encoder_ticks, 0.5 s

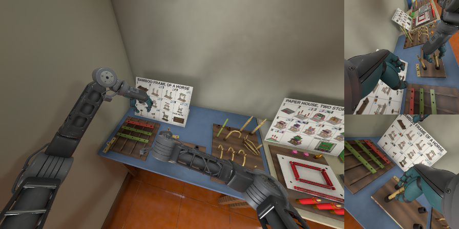R joints 58 11 -73 100 24 -92 70, 508 75 136, 0 0 -100, 100 9 0, 26, tips 15 26 125, 24 67 126, 6 67 125, -10 40 65. L joints 63 33 -36 78 80 -91 -37, 621 193 281, -1 0 -100, -35 94 0, 36, tips 15 -21 124, 24 -72 125, 6 -72 125, -10 -40 66. Torso joints 305. Base. Camera 237 7 715, 64 6 -76, 9 -100 0
2703,2177,1223,3185,2323,998,2839,26,15,26,125,24,67,126,6,67,125,-10,40,65,2761,2419,1641,2939,2963,1014,1622,36,15,-21,124,24,-72,125,6,-72,125,-10,-40,66,305,0,0,2048

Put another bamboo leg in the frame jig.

2769,2172,1273,3216,2392,924,2821,26,15,26,124,24,66,126,6,68,125,-10,40,65,2760,2419,1641,2939,2963,1015,1622,36,15,-22,124,24,-72,125,6,-72,125,-10,-40,66,305,0,0,2048
